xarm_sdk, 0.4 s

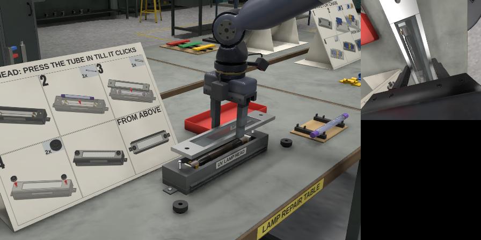R 503 -165 952, 0 0 -100, -76 65 0, 59. Base. Camera 548 700 1316, 7 -93 -37, -100 -7 0
arm.set_servo_cartesian([503.1, -165.0, 952.4, -179.8, 0.2, -130.5])
arm.set_gripper_position(453)
base.move(0.0, 0.0, 0.0)

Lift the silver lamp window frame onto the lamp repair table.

arm.set_servo_cartesian([464.1, -131.1, 953.5, -180.0, 0.2, -130.4])
arm.set_gripper_position(400)
base.move(0.1, 0.0, 0.0)
